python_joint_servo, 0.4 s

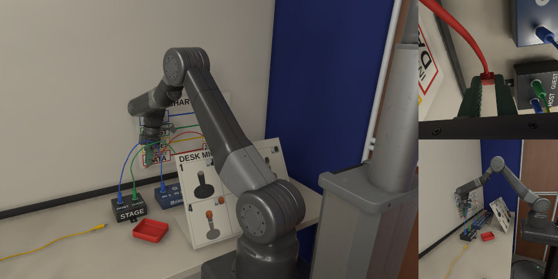R joints -11 54 57 10 67 100, 696 99 144, 1 17 -99, -100 4 0, 16. Torso joints 539. Base. Camera -358 388 631, 83 -45 -34, -48 -88 1
arm.servo_j([-0.196, 0.941, 0.998, 0.183, 1.164, 1.740])
arm.gripper.move(0.016)
torso.move(0.539)
base.move(0.000, 0.000, 0.000)

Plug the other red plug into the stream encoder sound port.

arm.servo_j([-0.093, 0.933, 1.014, 0.074, 1.183, 1.664])
arm.gripper.move(0.000)
